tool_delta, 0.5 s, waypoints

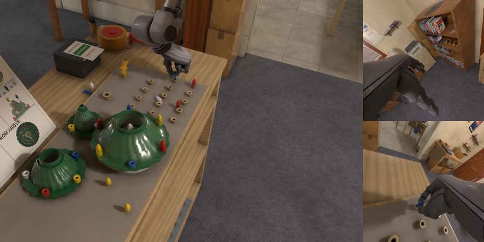R 29 705 931, 0 100 0, 92 0 40, 0, tips 13 36 124, 21 56 126, 5 44 70, -11 40 62, -27 37 56. L 359 148 3, 0 100 0, 59 0 81, 96, tips 15 12 123, 26 -105 124, 5 -106 125, -16 -106 122, -40 -102 103. Base. Camera 1614, 5 71 71, 100 -7 0

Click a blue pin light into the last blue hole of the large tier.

R499499479500500500500t504515495i499485494m500500496r500501495l500501497 L500500500 B500500500
